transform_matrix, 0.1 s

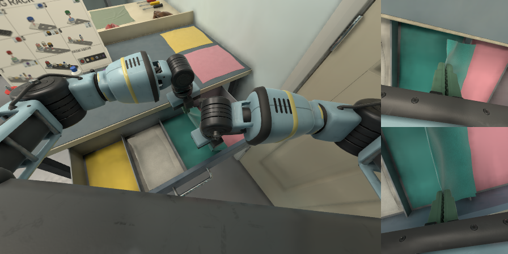R 442 -32 784, 21 0 -98, 55 -83 12, 2. L 576 62 784, 14 -5 -99, 56 -82 12, 2. Base. Head 6 57. Camera 201 7 1243, 54 5 -84, 10 -100 0
right matrix: 0.808 0.550 0.213 0.442 0.563 -0.827 -0.001 -0.032 0.175 0.121 -0.977 0.784; gripper: 0.002
left matrix: 0.817 0.560 0.140 0.576 0.570 -0.820 -0.053 0.062 0.085 0.123 -0.989 0.784; gripper: 0.002
base: 0.000 0.000 0.000
head: 0.099 1.000

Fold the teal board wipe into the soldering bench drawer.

right matrix: 0.806 0.548 0.224 0.435 0.567 -0.823 -0.026 -0.022 0.170 0.148 -0.974 0.772; gripper: 0.000
left matrix: 0.816 0.558 0.150 0.569 0.572 -0.817 -0.069 0.071 0.084 0.142 -0.986 0.772; gripper: 0.000
head: 0.101 0.998
